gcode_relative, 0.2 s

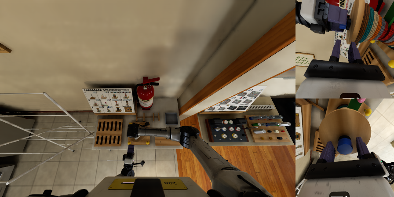R 249 90 266, 0 0 -100, -76 -64 0, 60. L 146 124 250, 100 -9 0, 0 -1 -100, 24. Base. Head 0 69. Camera 216 0 1074, 36 0 -93, 0 -100 0

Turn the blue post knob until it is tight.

T1 G91 G1 X0.0 Y0.0 Z0.0 A0.0 B0.0 C3.0 S60.2
